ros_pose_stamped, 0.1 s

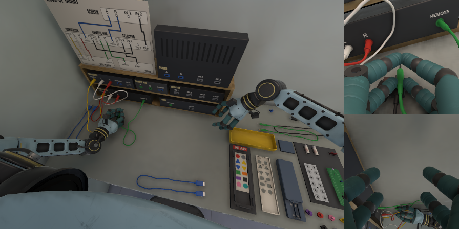R 501 -70 916, -7 50 -87, -99 -13 0, 50, tips 18 -33 131, 19 33 131, -19 33 131, -19 -33 131. L 452 405 833, 97 1 -25, -5 -97 -24, 0, tips 19 5 130, 19 -6 131, -19 -12 132, -19 9 131. Base. Head 17 54. Camera 122 22 1422, 55 17 -81, 29 -96 0
right_pose: {position: {x: 0.5007, y: -0.0698, z: 0.9161}, orientation: {x: -0.727, y: 0.636, z: 0.196, w: 0.170}}
right_gripper: {position: 0.0501}
right_thumb: {thumb_x: 0.0183, thumb_y: -0.0333, thumb_z: 0.1309}
right_index: {index_x: 0.0186, index_y: 0.0330, index_z: 0.1311}
right_middle: {middle_x: -0.0186, middle_y: 0.0329, middle_z: 0.1312}
right_ring: {ring_x: -0.0186, ring_y: -0.0326, ring_z: 0.1312}
left_pose: {position: {x: 0.4524, y: 0.4052, z: 0.8334}, orientation: {x: -0.784, y: 0.096, z: -0.608, w: 0.080}}
left_gripper: {position: 0.0000}
left_thumb: {thumb_x: 0.0185, thumb_y: 0.0052, thumb_z: 0.1302}
left_index: {index_x: 0.0186, index_y: -0.0058, index_z: 0.1305}
left_middle: {middle_x: -0.0186, middle_y: -0.0120, middle_z: 0.1320}
left_ring: {ring_x: -0.0186, ring_y: 0.0086, ring_z: 0.1311}
base: {forward: 0.0000, left: 0.0000, turn_left: 0.000}
head: {pan: 0.298, tilt: 0.950}

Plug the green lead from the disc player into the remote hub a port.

right_gripper: {position: 0.0502}
right_thumb: {thumb_x: 0.0182, thumb_y: -0.0328, thumb_z: 0.1312}
right_index: {index_x: 0.0186, index_y: 0.0333, index_z: 0.1311}
right_middle: {middle_x: -0.0186, middle_y: 0.0329, middle_z: 0.1313}
right_ring: {ring_x: -0.0186, ring_y: -0.0330, ring_z: 0.1312}
left_pose: {position: {x: 0.4520, y: 0.4051, z: 0.8318}, orientation: {x: -0.785, y: 0.096, z: -0.607, w: 0.079}}
left_thumb: {thumb_x: 0.0185, thumb_y: -0.0041, thumb_z: 0.1256}
left_index: {index_x: 0.0186, index_y: 0.0095, index_z: 0.1228}
left_middle: {middle_x: -0.0186, middle_y: 0.0078, middle_z: 0.1231}
left_ring: {ring_x: -0.0186, ring_y: -0.0087, ring_z: 0.1227}
